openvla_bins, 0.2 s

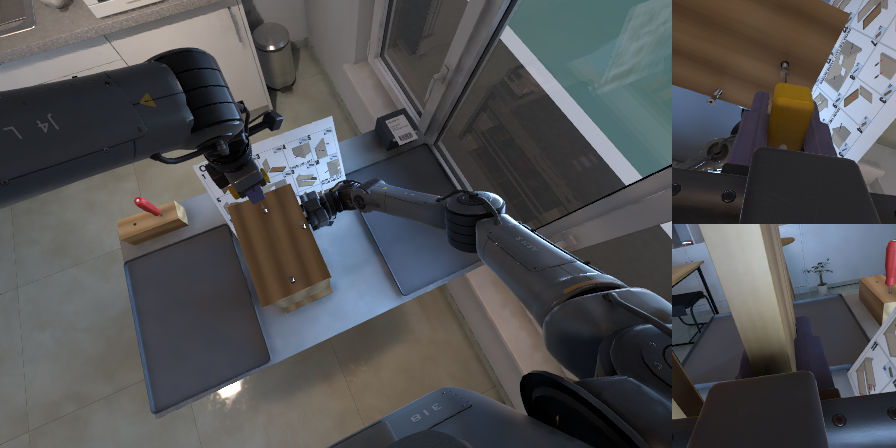R -149 0 787, -91 38 -13, -41 -86 30, 20. L -165 -67 569, -1 33 94, -57 -78 27, 26. Base. Camera 964, 0 -33 -94

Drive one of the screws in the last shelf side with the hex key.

128 128 128 128 128 128 0 127 128 128 128 156 204 0 128 128 128
